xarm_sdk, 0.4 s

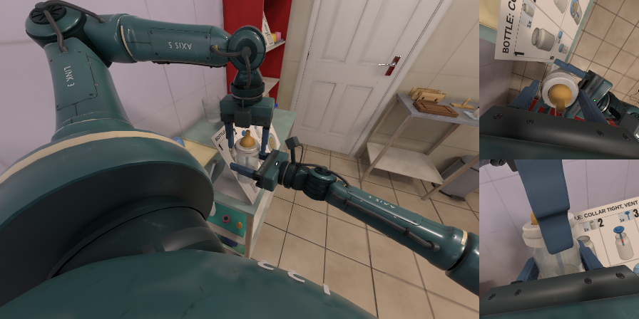R 308 324 229, -32 94 -10, 95 32 0, 64. L 313 307 286, 2 -2 -100, 55 -83 3, 76. Base. Head 50 42. Camera 83 64 538, 48 57 -67, 77 -64 0
right.set_servo_cartesian([307.6, 323.5, 228.9, 177.5, -84.5, 111.3])
right.set_gripper_position(493)
left.set_servo_cartesian([312.8, 307.4, 286.2, 178.5, -0.3, 33.6])
left.set_gripper_position(585)
base.move(0.0, 0.0, 0.0)
head.move(50.0, 42.1)

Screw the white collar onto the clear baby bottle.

right.set_servo_cartesian([307.4, 323.6, 229.1, 177.5, -84.5, 111.3])
right.set_gripper_position(416)
left.set_servo_cartesian([313.4, 306.6, 286.0, 179.1, 1.0, 85.1])
base.move(0.0, 0.1, 0.0)
